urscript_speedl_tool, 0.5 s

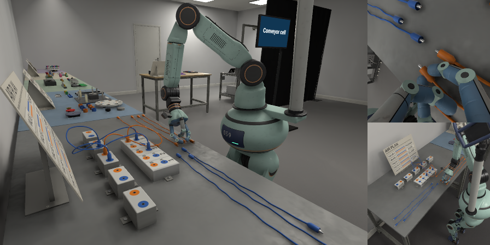R 5 373 923, 28 75 -60, -33 66 68, 18, tips 0 28 102, 12 0 143, -9 -6 140. Base. Camera 390, 0 30 95, 100 -1 0

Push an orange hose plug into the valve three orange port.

speedl(in_tool([-0.010, -0.067, 0.022, 0.00, -0.08, -0.10]), a=5)
rq_move(226)
set_thumb([0.000, 0.000, 0.000])
set_index([0.000, 0.000, 0.000])
set_middle([0.000, 0.000, 0.000])
set_base([0.000, 0.000, 0.000])
